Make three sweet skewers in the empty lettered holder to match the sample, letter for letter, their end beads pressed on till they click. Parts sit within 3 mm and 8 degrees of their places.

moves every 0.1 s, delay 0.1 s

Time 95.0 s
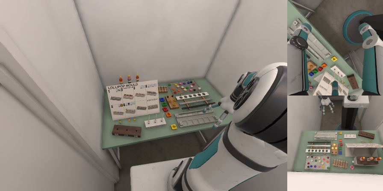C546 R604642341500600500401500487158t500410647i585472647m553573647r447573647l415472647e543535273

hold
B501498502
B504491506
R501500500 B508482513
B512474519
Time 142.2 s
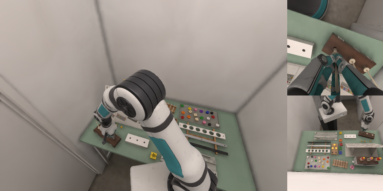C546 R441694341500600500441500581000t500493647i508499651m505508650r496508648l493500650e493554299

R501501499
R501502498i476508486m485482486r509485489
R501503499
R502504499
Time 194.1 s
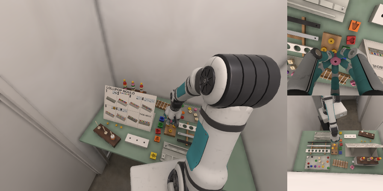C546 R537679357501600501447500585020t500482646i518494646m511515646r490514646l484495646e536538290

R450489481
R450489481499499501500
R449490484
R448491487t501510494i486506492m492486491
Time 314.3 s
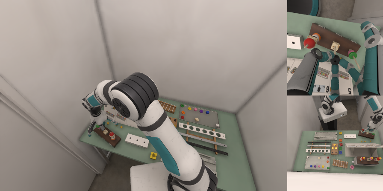C546 R426684352499600500455500589019t500484646i589471645m511514646r489515646l411471645e490558302

R502516499
R501520498
R501521498
R501519499
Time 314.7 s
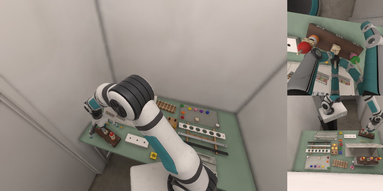C546 R426692352500600500455500589019t500484646i589471645m511514646r489515646l411471645e487562304

R501516499
R501512499
R501509499
R501506499
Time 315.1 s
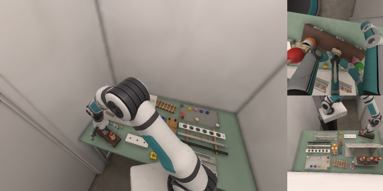C546 R426698352500600500455500589019t500484646i589471645m511514646r489515646l411471645e484565306

R501503499
hold
hold
R501499500
hold
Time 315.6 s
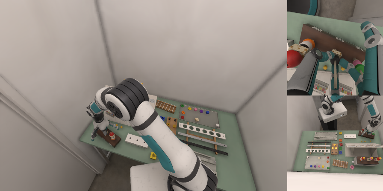C546 R425699352499600500455500589019t500484646i589471645m511514646r489515646l411471645e484566306

hold
Rt500505497m497497498r503496498
Rt500501500m500499500r500499500
Rt500499500m500501500r500501500
Rm500501500r500501500
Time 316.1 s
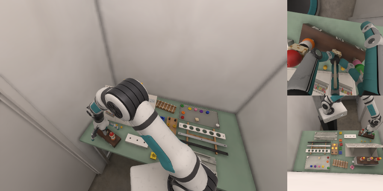C546 R425700352499600500455500589020t500483646i589471645m511515646r488515646l411471645e484566306

Rt500499499m501501499r500501499
Rr499501500
Rt500495500i502499499m503504500r497504500l498500499
Rt500494501i511496494l488496493
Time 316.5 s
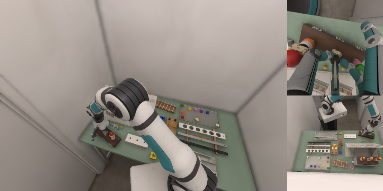C546 R425700352499600500455500589023t500481646i589471645m512516645r488517646l411471645e484566306

Rt500494501i513496492l484495490
Ri516495490m501502501l484495489
R501498499l488496491
R501495499i508497495l491497493
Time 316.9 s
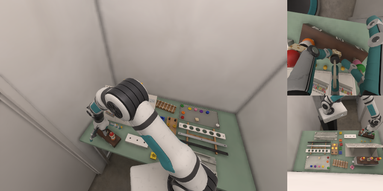C546 R425700352499600500455500589033t500475646i603466636m514520646r485520646l395466636e484566306

R501490499i507498495l494498495
R501484499i505498496
R502478499i503499497
R502472499
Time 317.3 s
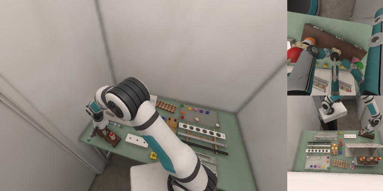C546 R425695352499600500455500589034t500475647i611464630m515520647r485520646l388464630e486563305

R501467499l499500499
R501464499
R501468499
R501477500
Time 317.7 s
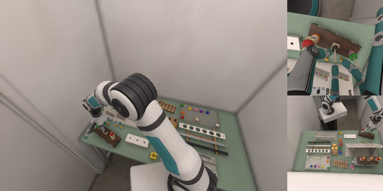C546 R426681352499600500455500589034t500475647i613463629m515520647r485520646l388464629e491556301

R501486500
hold
hold
hold
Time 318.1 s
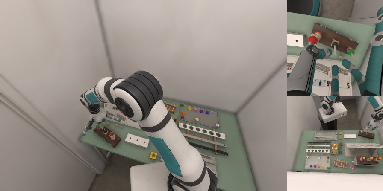C546 R426676352499600500455500589034t500475647i613463629m515520647r485520646l387464629e492555300

Rt500497501i499500501m502502501r498502501l501500501
Rt500483505i494502506m510514505r490514505l506502506
Rt500462506i484505512m523532506r477532506l516505512
Rt500449501i477508515m532545500r468545501l523507515
Rt500455496i478507512m529541495r471540495l522507512
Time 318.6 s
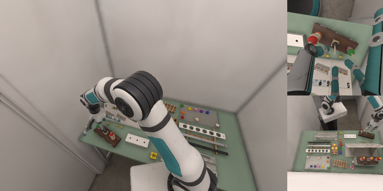C546 R426676352499600500455500589082t500450653i604466637m528539653r471539652l396467637e492555300

Rt500470494r481526494l514504507
Rt500484496
Rt500492498i498501501
hold
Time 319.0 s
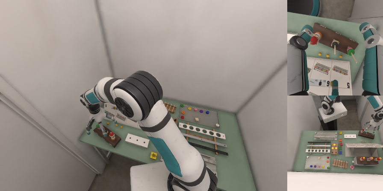C546 R426676352499600500455500589158t500410647i586472646m552572647r448572647l414472646e492555300

R502499499t500507500i497501501m499498500r501498500l503501500
R506499498t500514500i493502501m497495500r503495500l506502500
R512499498i490503500m495493500r505493500l508503500
R521498497t500509500i489503500m494492500r506492500l509503500
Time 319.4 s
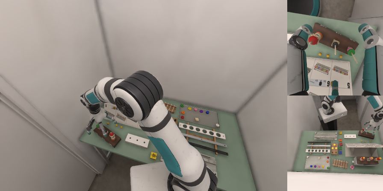C546 R427677352499600500455500589152t500419647i581474647m550569647r449569647l419473647e494554300

R530499496t500506500i490503500m494491500r506492500l510503500
R539498494t500505500i490503500m494491500r506492500l510503500
R546498492t500504500i490504500m494491500r506492500l511504500
R552498491500499499500t500504500i490504500m493491500r506492500l511504500
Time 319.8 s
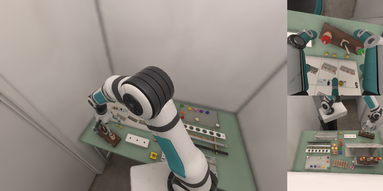C546 R440676350499600500455500589130t500427647i568477647m543559647r457559647l430477647e502548296

R555499491t500506500i490504500m493491500r506492500l511504500
R556499492t500507500i489503500m493491500r506492500l511503500
R556499493t500508500i489503500m493491500r506492500l511503500
R556499493t500508500i489503500m493491500r506492500l511504500
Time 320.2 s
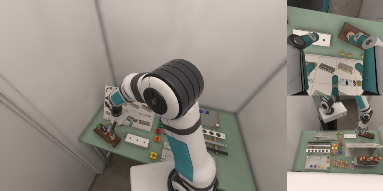C546 R463676346500600500454500589109t500434647i556482647m535548647r464550647l443481647e514542291

R556499493t500508500i489504500m493490500r506491500l511504500
R556500495t500508500i489504500m493490500r507491500l511504500
R557501498t500509500i488504500m493490500r507490500l512504500
R556502502t500510500i488504500m493490500r507490500l512504500
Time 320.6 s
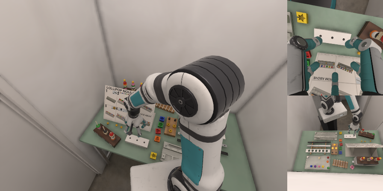C546 R487676344499600500454500589085t500444647i544486647m527537647r471540647l456486647e525538286

R555502505t500511500i488504500m493490500r507490500l512504500
R555503508500499499500t500511500i489504500m493490500r507490500l511504500
R555504511t500511500m494491500r507490500l511503500
R554505515t500511499i494502499m496495499r504494499l506502499
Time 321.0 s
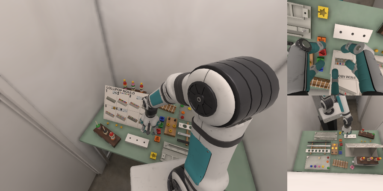C546 R510678347499600500453500589058t500457647i531490647m519526647r479529647l469490647e531537285

R554506517t500511499i495501499m497496499r504494499l505501499
R554507519t500511500r503496500l502501500
R554507520501500499500t500501500i496501499m498496499r503496499l504501499
R554507519t500504498i491503497m495493497r506492496l509503497
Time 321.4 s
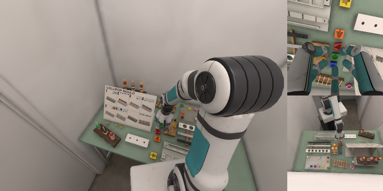C546 R536681355499600500453500588039t500470647i525492646m515521646r484522647l475492646e537539292

R554506517t500502500i500500501m500500501r501499500l500500501
R554506514t500501500i501500500m500501500r501500500l499500500
R554507513t500503500i497501499m498498499r502497499l503501499
R555508512500499499500t500500501i502499501m502502501r499502501l497499501
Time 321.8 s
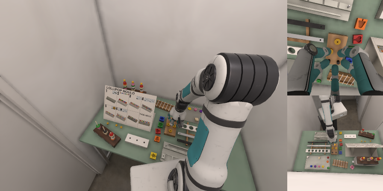C546 R555684360499600500453500588034t500471646i523493646m514519646r486519646l477493646e545542299

R555507510t500501500i501500500m501501500r500501500l499500500
R556507508t500504498i497501498m498497498r502497498l503501498
R556507506t500502500i502499501m501502501r498502501l498499501
R556507505r498502501
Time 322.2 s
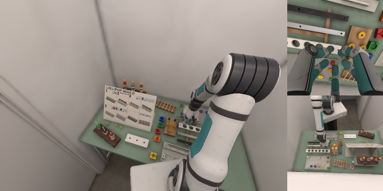C546 R579687364499600500453500588030t500474645i521493645m513518645r487518645l479493645e555547305

R556506505
R556506505
R555505505i501500500l499500500
R555505505
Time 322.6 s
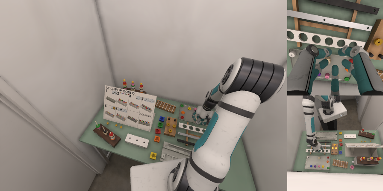C546 R603690366499600500452500588035t500474647i524492647m515521647r485521646l476492647e567553309

R555506504
R555506504
R553506504501499499500
R548507504
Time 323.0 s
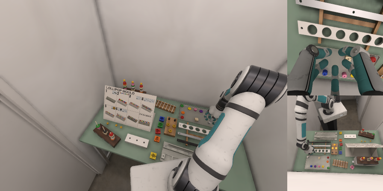C546 R626693368499600500452500588035t500474647i524492647m515521647r485521646l475492647e579562312

R542510503
R533517504
R524523504
R512527503
